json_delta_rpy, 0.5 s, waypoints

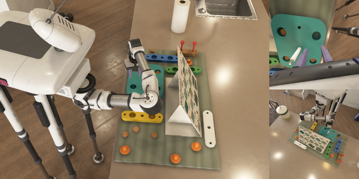R 404 303 109, 0 1 -100, -83 -56 0, 44. Base. Camera 742 -720 1226, -20 62 -76, 95 32 1

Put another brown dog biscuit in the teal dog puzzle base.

{"arm": {"position": {"x": 97.0, "y": -168.3, "z": -9.8}, "rotation": {"roll": -0.2, "pitch": 0.0, "yaw": 5.4}, "grip": 0.42}}
